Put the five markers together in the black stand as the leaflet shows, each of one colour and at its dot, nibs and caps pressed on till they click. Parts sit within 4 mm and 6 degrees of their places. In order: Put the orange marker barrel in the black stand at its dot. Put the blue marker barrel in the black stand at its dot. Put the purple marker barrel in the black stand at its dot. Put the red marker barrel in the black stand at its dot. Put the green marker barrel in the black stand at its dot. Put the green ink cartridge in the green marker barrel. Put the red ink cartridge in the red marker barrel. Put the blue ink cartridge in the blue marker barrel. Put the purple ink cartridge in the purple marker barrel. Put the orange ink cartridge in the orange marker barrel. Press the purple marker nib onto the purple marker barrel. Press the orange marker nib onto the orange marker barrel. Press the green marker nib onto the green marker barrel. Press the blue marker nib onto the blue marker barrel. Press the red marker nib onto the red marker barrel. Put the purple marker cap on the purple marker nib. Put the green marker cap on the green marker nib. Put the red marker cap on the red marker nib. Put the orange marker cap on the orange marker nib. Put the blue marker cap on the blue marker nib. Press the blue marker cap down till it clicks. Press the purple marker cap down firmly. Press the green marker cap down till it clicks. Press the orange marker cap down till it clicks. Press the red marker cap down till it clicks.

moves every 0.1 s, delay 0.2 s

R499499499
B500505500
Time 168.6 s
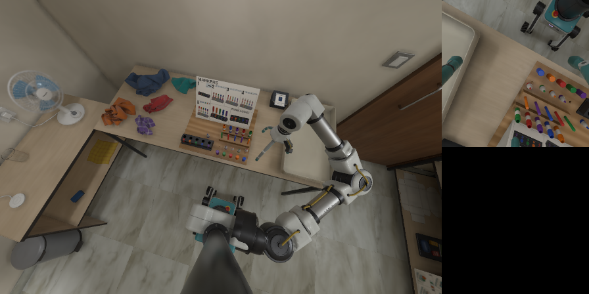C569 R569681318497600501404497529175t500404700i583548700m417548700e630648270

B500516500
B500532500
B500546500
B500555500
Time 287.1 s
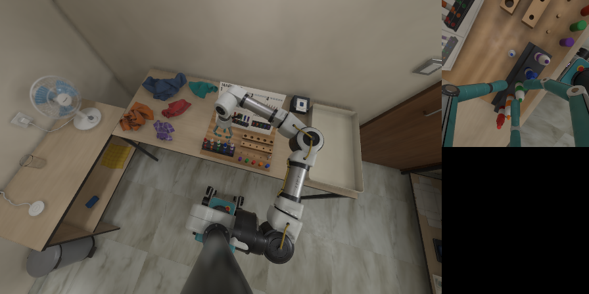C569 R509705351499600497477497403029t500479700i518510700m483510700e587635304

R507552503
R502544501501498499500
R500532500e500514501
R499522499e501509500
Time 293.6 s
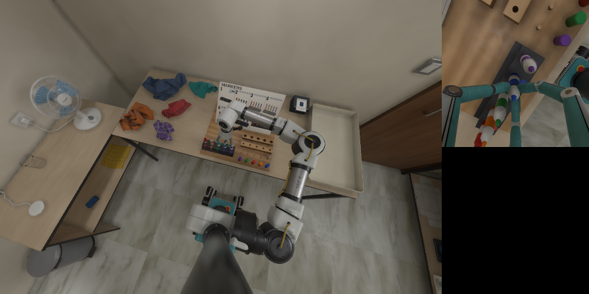C569 R510720342499600497474497403013t500484699i509505698m490507699e591641304

R502466498501510500500t500497500i503502500m497501500
R508457497500512499500i502501500m498501500
R526460494499514499500t500499500i504502500m497501500
R544471492499515500500i504502501m497502501
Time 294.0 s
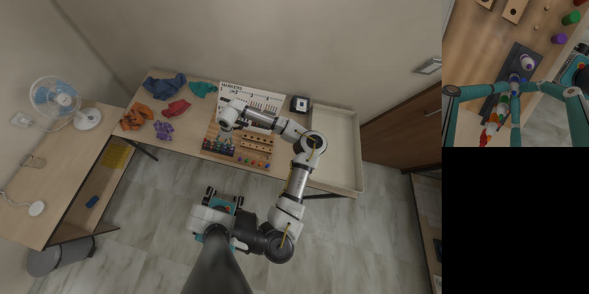C569 R510715341499600498468498405019t500482699i512507698m487508698e591638302

R559484488500515500500t500499501i504502501
R565493486500514500500m498501501
R565497485500514499500
R564498486499514499500e546503459
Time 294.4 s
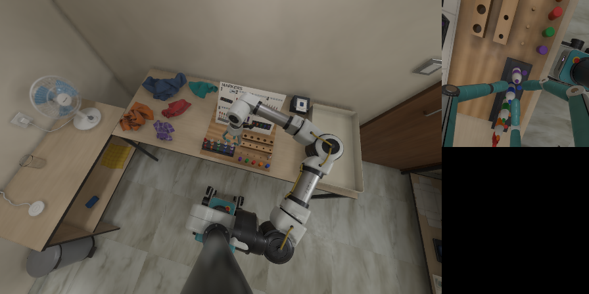C569 R524704339498600498452497412026t500481699i516509699m484510699e603633295

R563500487499515499500i500501500e544503456
R564502487499515500500e540504455
R563506487499514500500e538509454
R562511487500514499500
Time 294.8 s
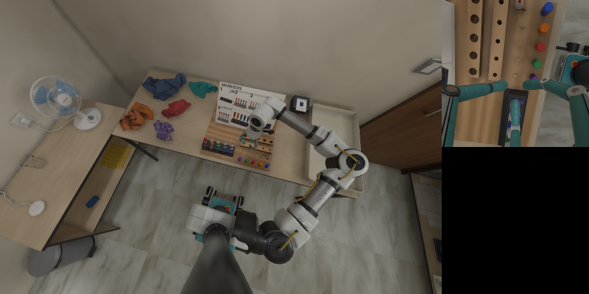C569 R548703334498600498437497422027t500480700i517510699m483510699e619634281

R558519487500514499500
R554526488500515499500
R545537490499515499500
R536544492499515499500
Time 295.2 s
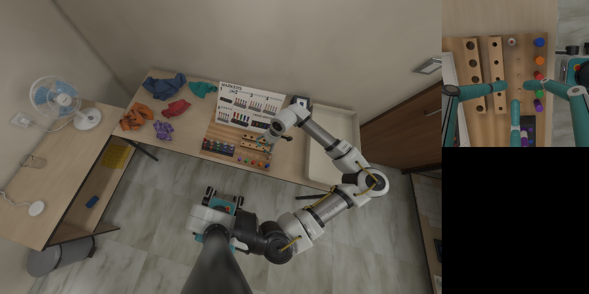C569 R571707330498600498424497435027t500480700i517510699m483510699e632637264

R524546495500514499500
R515542496500514499500
R507533498500512500500e502511496
R502524499500509500500
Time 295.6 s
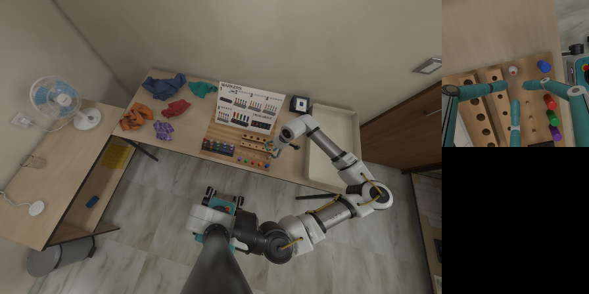C569 R585722326498600498414497450027t500480700i517510699m483510699e637645255

R500513500
hold
hold
hold
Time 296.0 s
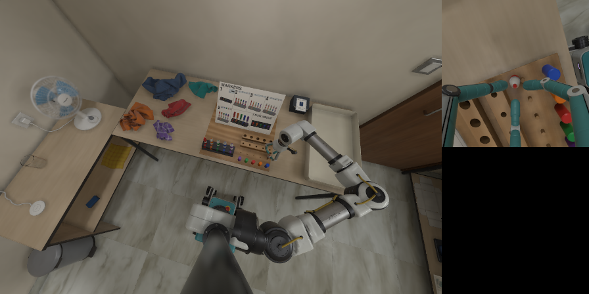C569 R587732326497600498408497460027t500480700i517510699m483510699e638648255

R498504499
R498510499
R498517499
R499520500
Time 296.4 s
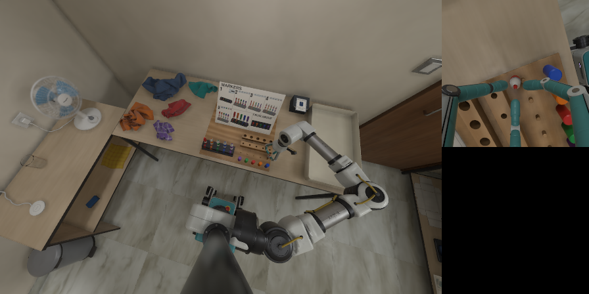C569 R587734326497600498408497461027t500480700i517510699m483510699e638649255

R499519500
R499515500
hold
hold
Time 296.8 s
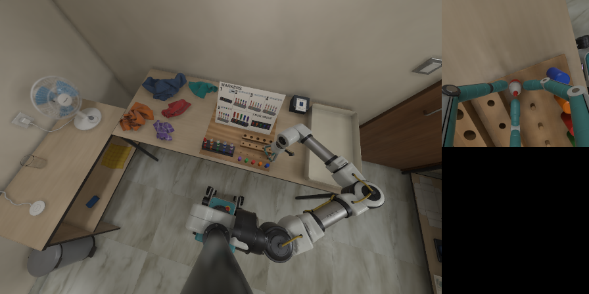C569 R587741326497600498408497461027t500480700i517510699m483510699e638652255

R499499500
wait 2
Rt500505500i497498500m504498500
hold
Rt500505500i497498500m504497500
Rt500503500i497498500m503498500
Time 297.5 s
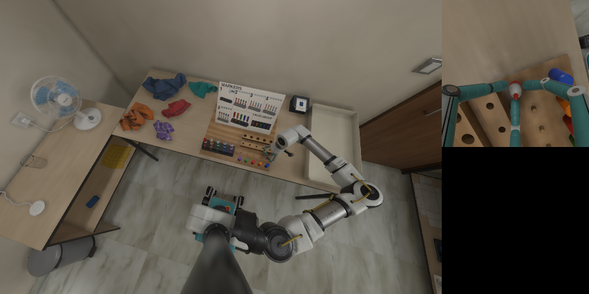C569 R587742327497600498408497461025t500481700i517510699m484509700e638653256

Rt500504499i497498499m504498499
Rt500510496i488493496m513493495
Rt500516494i481489492m519489491
Rt500513495i483490493m518489492
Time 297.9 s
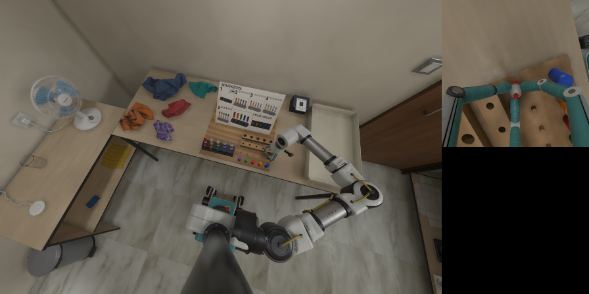C569 R587742327497600498408497461015t500487700i513508699m488507700e638653256

R498494499t500512496
R498486499500497500500i484492494
R496473499500494500500
R493460500500491500500
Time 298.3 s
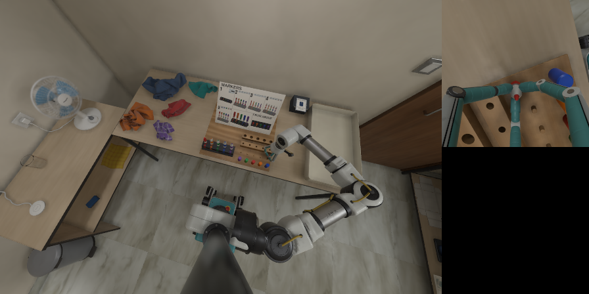C569 R587742327497600498408497460012t500489698i511506698m489506699e637652256

R486450502500490500500
R477444505500489499500t500511496m517490493e493476512
R467445507500489499500
R459449509500489500500
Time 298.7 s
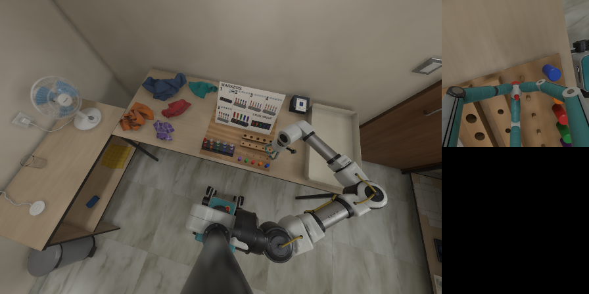C569 R586732327497600498411497454012t500489698i511506698m489506699e637648256

R452457509500489500500i484493494m517489493
R447466509500489500500
R442474510500489500500
R439481512500489500500e468487540
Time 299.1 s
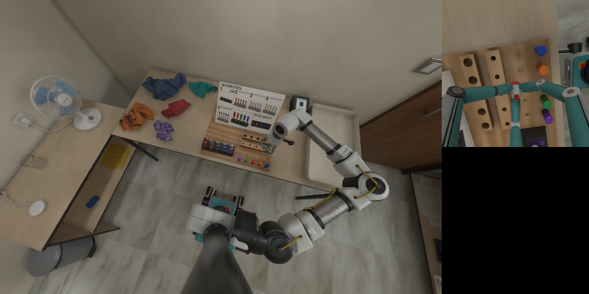C569 R574713330498600498418497442012t500489698i511506698m489506699e632639265

R437486513500488500500e465488540
R436490511500488500500e461490540
R435493511500489500500e460494538
R435495512500489501500t500510497m517491493e457497537
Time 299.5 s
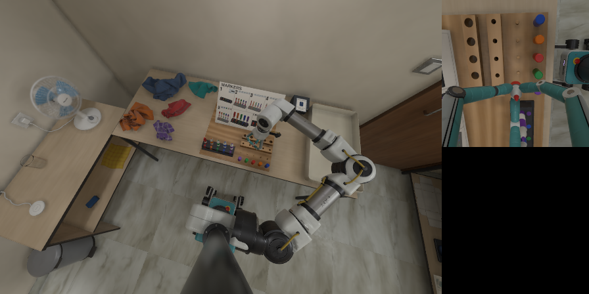C569 R551704334499600498429498430012t500489698i511507698m489506699e620634279

R435497513500489501500e456498534
R435499514501489501500
R436500514501489500500
R436500514501489500500
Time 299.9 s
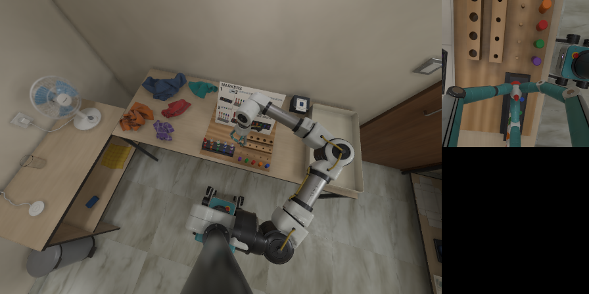C569 R531702338499600497438497422012t500489698i511507698m489506699e604631293

R436500514501489500500t500509497i486493494m516491493
R436500513501489501500
R436500513501489501500m516492494
R437501512501489501500t500510497m517491493
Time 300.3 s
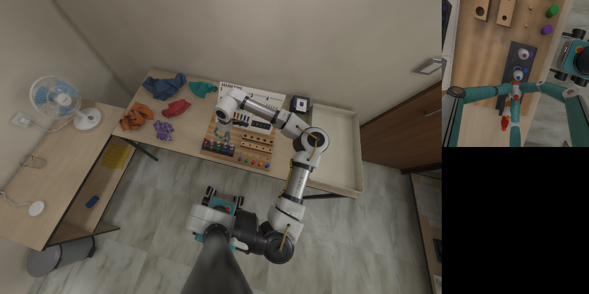C569 R506702344499600497451497413012t500489698i511507698m489506699e585631304

R444507510501489500500m518491493
R456516507501489500500
R472521505501490500500
R486522503501492501500m516491493
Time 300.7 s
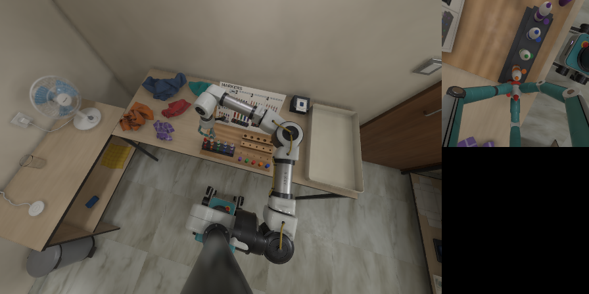C569 R484703349499600497463497407012t500489698i510507698m489506699e565633310

R495516501501494501500
Rt500509497i487494495
hold
hold
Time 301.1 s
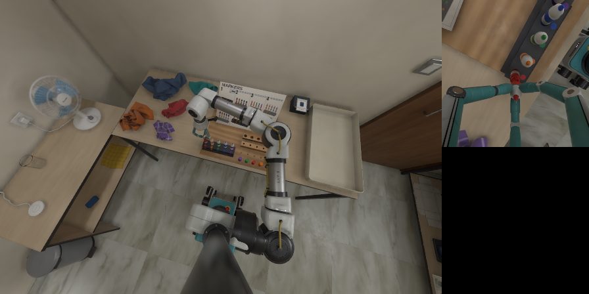C569 R477711350499600498473497404012t500489698i510507698m489506699e558637311

R500500500
R501502501
R502506501
R502509500
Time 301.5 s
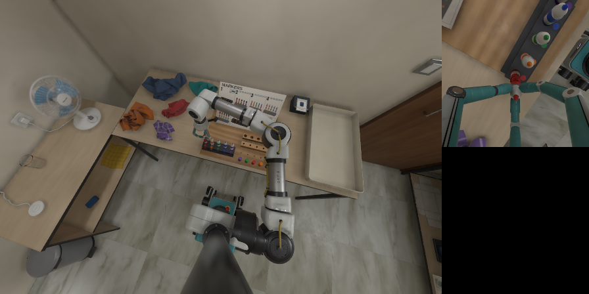C569 R477712350499600498474498403012t500489698i511507698m489506699e559638311

R500511499
R499511499
R499511500
R499510500
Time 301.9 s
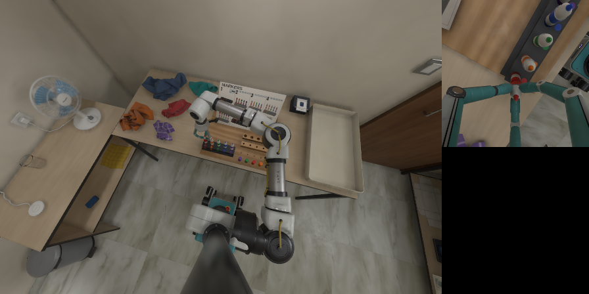C569 R478715351499600498474498403012t500489698i511507698m489506699e559639311

R500511500
R500510499
R500508499
Rt499510497i486493495m517491493
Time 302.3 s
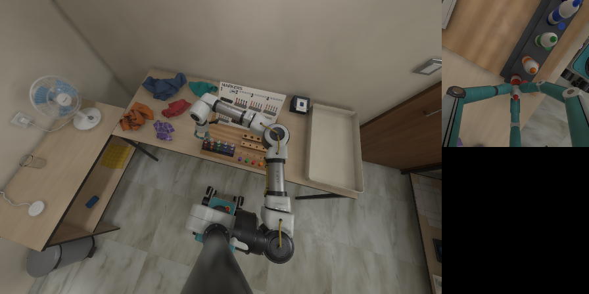C569 R478719351499600498474498403012t500489698i511507698m489506699e559641312

Rt499511496i484492494m520490492
Rt499513496i482491493m521489491
Rt499513496
Rt499510497i486493495m516492494
R499503500t500503499i495498498m506497498
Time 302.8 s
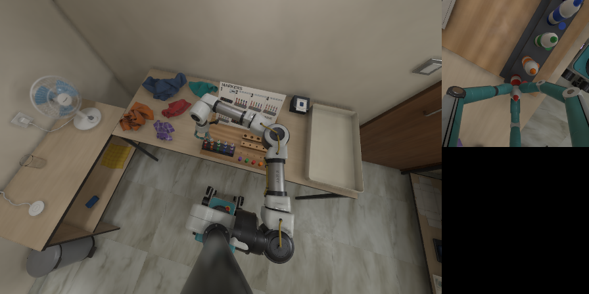C569 R478719351499600498474498403011t500489698i510506698m489506698e559642313

R499502500t500499500i501500500m500500501
R499501499t500498500i501500500m499500500
R499498499t500498500i501501500m499501500
R498490499t500498500i502502500m499501499
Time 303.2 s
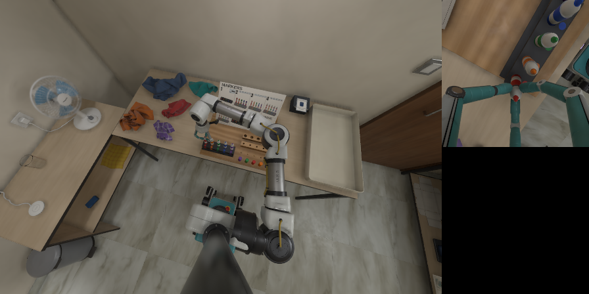C569 R478720351499600498474498403014t500488698i512507698m487507699e559642312

R499480499500501500500t500494500i505503500m495503500
R503468497t500492501i506503501
R511460494m496502501
R526462486500501500500t500497501i503501501m498501501
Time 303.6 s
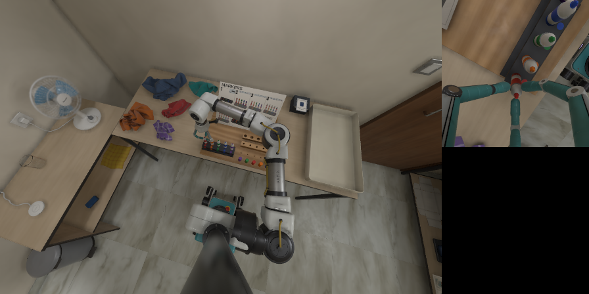C569 R478716351499600498474498404024t500482699i515509698m484509699e559641312

R541470479
R551483473t500499500m499501500
R554492471499501500500i501501500
R555498470499502499500
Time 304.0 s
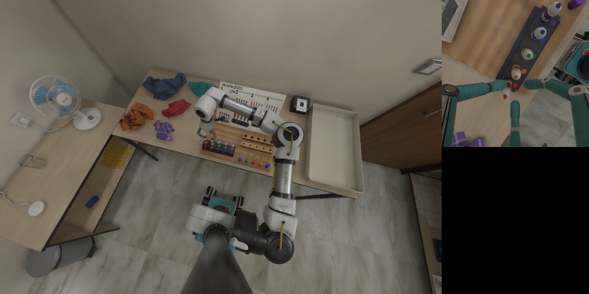C569 R488704346499600499473498404031t500478700i519511699m481511700e568634309

R556499471
R555503472
R553508473499501499500e553504472
R551517475
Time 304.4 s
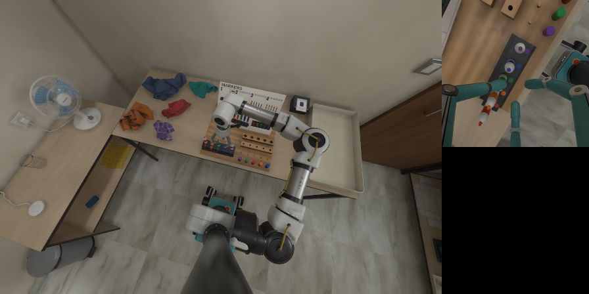C569 R508703336499600499471498404033t500477700i520512699m480511699e589632302

R548526476499501499500
R541537478499501500500
R533546480499502500500
R523552486
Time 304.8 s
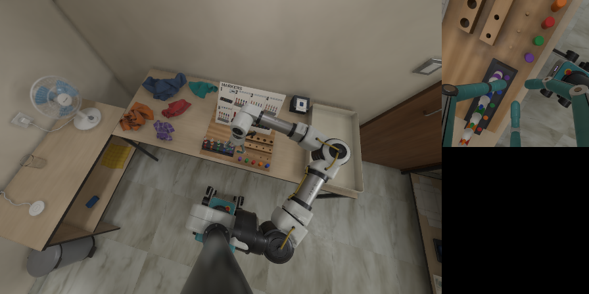C569 R526710328499600498470498405033t500477700i520512699m480511699e606635293

R515554491
R507550496500501499500
R503542498e502520500
R500531499e501514500
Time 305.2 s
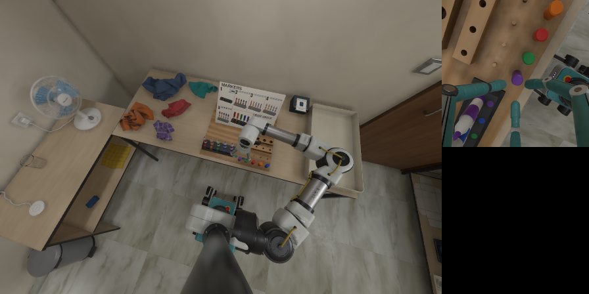C569 R534726323499600498469497405033t500477700i520512699m480511699e615645287

R500522499500501500500e500510500
R499512499
R499505500
hold
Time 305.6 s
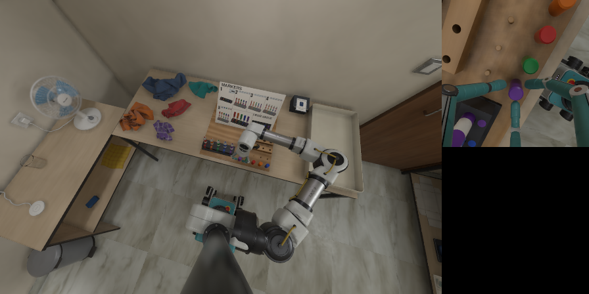C569 R535740323499600497467497406033t500477700i520512699m480511699e615651288

hold
R499499499
Rt500503500i498499500m502499500
R499499498t500505500i496498500m504498500
R499499498t500505500m504498500
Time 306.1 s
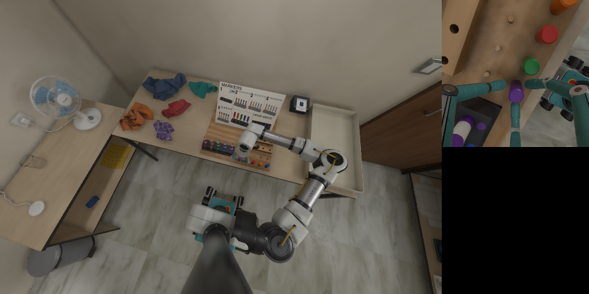C569 R535740323499600497467497406033t500477700i520512699m480511699e615652287

Rt500504500i496498500m504498500
Rt500504499i496498499m504497499
Rt500511496i486492495m514492495
R499498499t500501500i499499500m502499500
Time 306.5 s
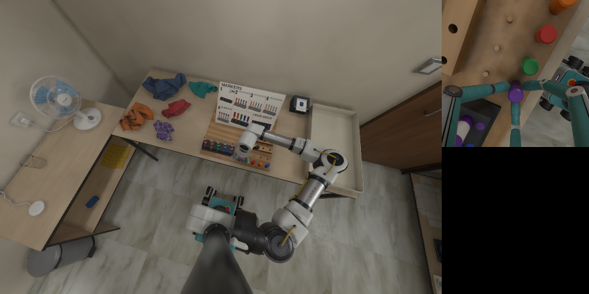C569 R535740322499600497467497406021t500484699i515509699m485509699e616652287

R499492499t500505499i494496499m508496498
R498483500t500510497i488493496m514492495
R498471500t500511496i486493495m514491494
R498461501500499500500t500507498i490496496m510493496
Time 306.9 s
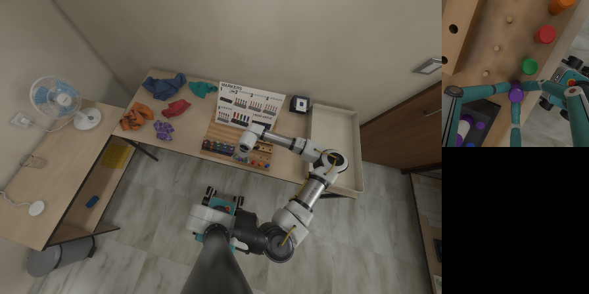C569 R535739322499600497467497406018t500485699i514508699m487508699e616651287

R497450502500498500500t500504499i493497497m507494497
R496443505i494498498m506495497
R493441508500498499500t500504499i495498499m506496498
R488444513500497499500
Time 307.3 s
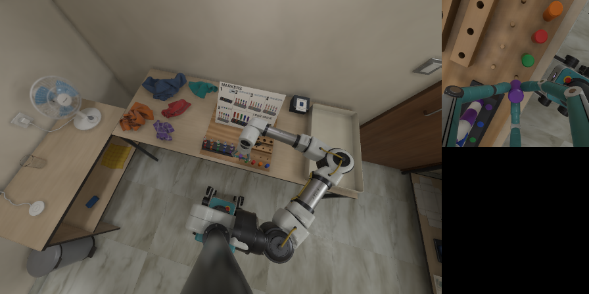C569 R535725323499600498468498405018t500486699i513508699m486508699e616645286

R481455522i494497498m508495497e479476513
R474468530500497500500
R473483532i494498498m507496498
R475493528500498500500t500504499
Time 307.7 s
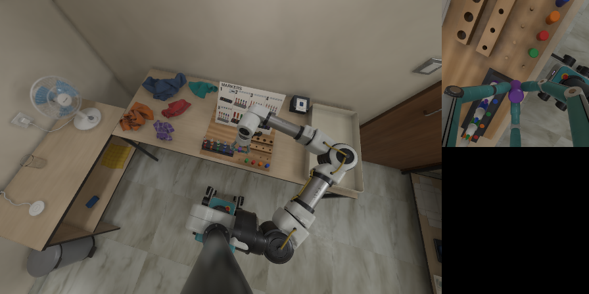C569 R530707329499600498471498404018t500486699i513508699m486508699e612636289

R481498520500498500500i495498498
R487499513t500503499
R492499506m506496498
Rm507496498
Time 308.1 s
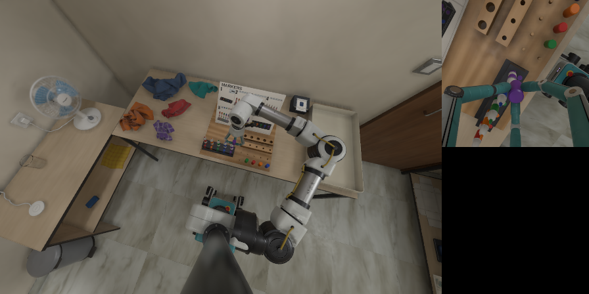C569 R523704338500600497474497404018t500486699i513508699m486508699e602634295

R498499500501500500500t500504499i494498498m508495497
Rt500505499i493497498m509495497
hold
R499500499
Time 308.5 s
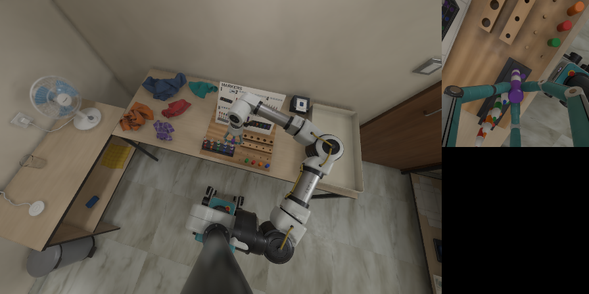C569 R522704339499600497474497403018t500485699i513508699m486508699e600634296

R498502499t500504499i495498499m507496498
R497506498t500503499i496499499m506497498
R497510498t500502499i497499499m505497498
R498515498t500501499i497500499m504497498
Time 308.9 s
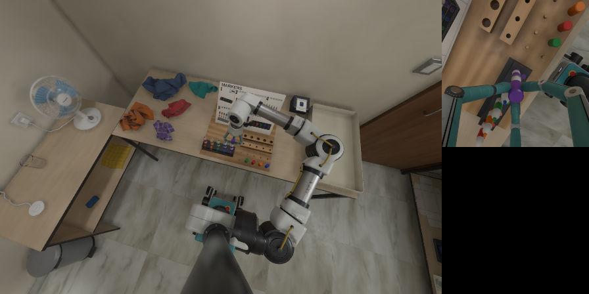C569 R521705340499600498474498403018t500486699i514508699m486508699e601634296

R499517499t500501500
R499517499t500504499i494498498m508496497
R498515499t500509497i489495496m513493495
R498513499i489494496
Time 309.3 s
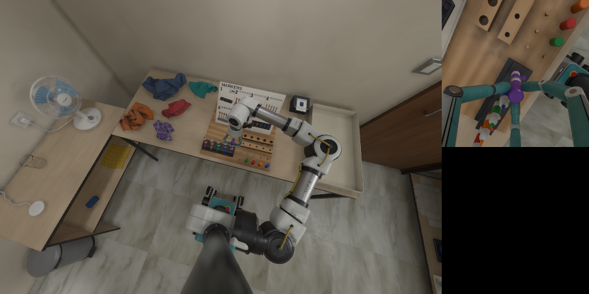C569 R521710339499600498474498403019t500485699i514509699m486508699e600636297

hold
Rt500508498i488494496m514491495
Ri487494496
hold
